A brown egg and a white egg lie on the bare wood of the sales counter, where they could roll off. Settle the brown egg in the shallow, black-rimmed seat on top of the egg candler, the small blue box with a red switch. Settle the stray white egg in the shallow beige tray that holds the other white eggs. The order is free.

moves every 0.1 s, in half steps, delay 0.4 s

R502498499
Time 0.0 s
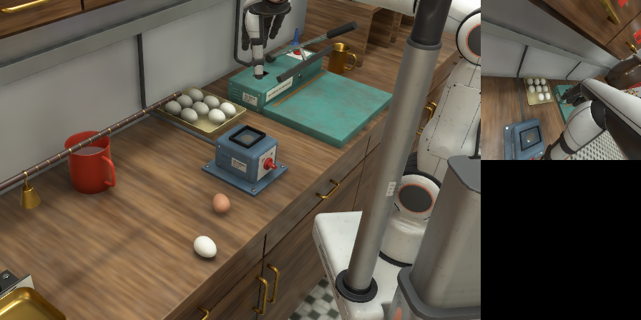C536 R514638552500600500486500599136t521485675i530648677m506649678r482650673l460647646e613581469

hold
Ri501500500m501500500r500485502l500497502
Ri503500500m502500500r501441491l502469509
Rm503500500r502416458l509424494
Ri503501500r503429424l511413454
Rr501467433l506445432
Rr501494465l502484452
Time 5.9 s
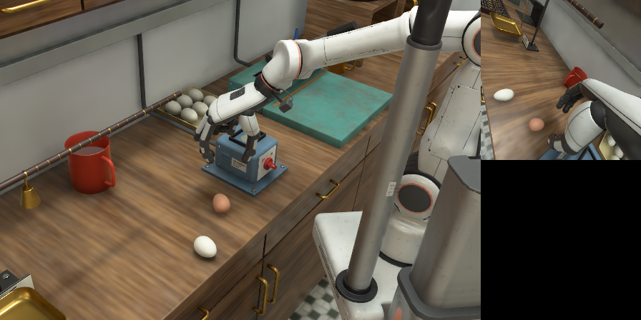C536 R501689512501600501400501497065t522524677i534610678m509610678r486557594l470556585e614581469

R500534494498480501500
R501530497498482501500
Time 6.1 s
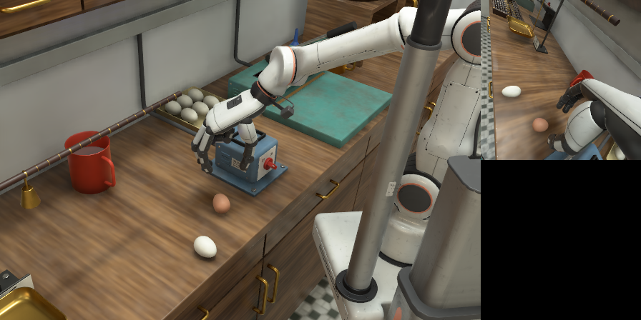C536 R500694510500600501401500484065t522524677i534610678m509610678r486557594l470556585e610581471

R502524499500486500500
R501520497500488500500
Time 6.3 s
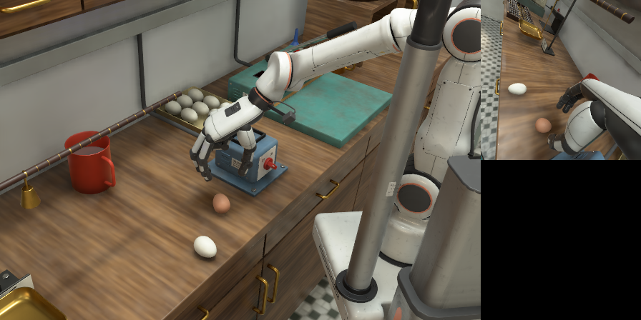C536 R500697509500600500402500478065t522524677i534610678m509610678r486557594l470556585e606581473

hold
R502502499
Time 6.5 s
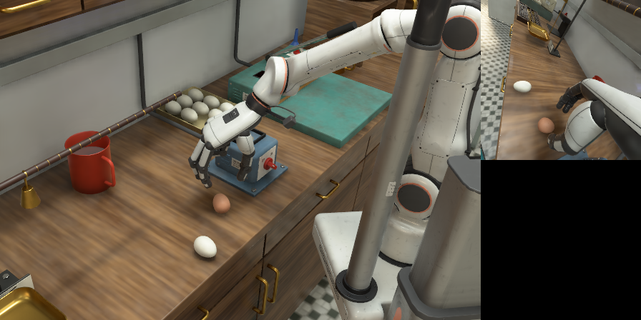C536 R500701509500600500405500470065t522524677i534610678m509610678r486557594l470556585e603581476

hold
hold
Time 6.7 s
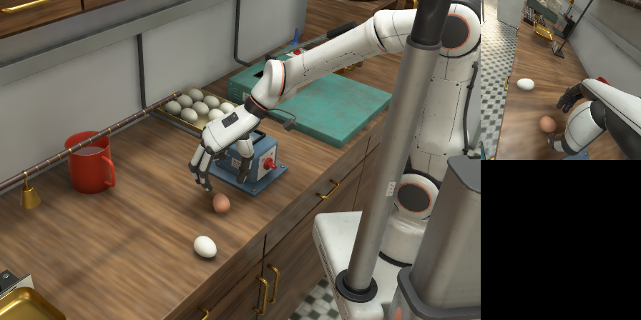C536 R500703509500600500406501466065t522524677i534610678m509610678r486557594l470556585e600581477

hold
hold
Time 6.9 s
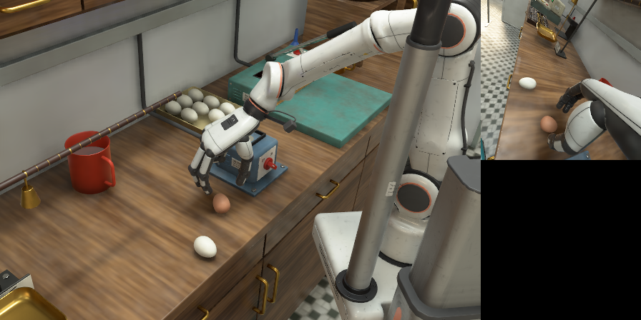C536 R500704509500600500406500466065t522524677i534610678m509610678r486557594l470556585e600581477

R502498499
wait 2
R501504497t500501500
R501512497t500505499i500498500m500498499r500500498l500500499
R503522497t500503500m500498500r500500499l501500500
R504526499501498502500t500502500i500499500m500499500
R501530497t500504500i500498500m500498500r500500499l501500499
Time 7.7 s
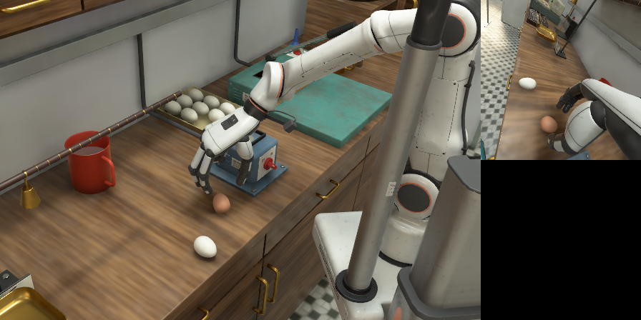C536 R500704509500600500406500466065t522524677i534610678m509610678r486557594l470556585e600581477

R501534496t499500500i501500500m501500500r500500501l500500501
R501536497500500500500t500504500i500498500m500498500r500500499l500500499
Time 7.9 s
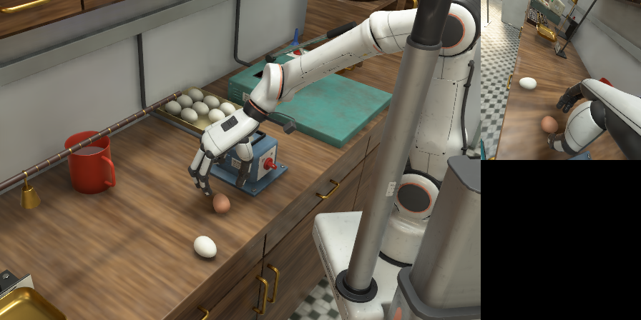C536 R500706508501600500406501466061t522527676i533609678m509609677r486557593l470556584e599581478

R502534499t500498500r500500501l500500501
R501524502
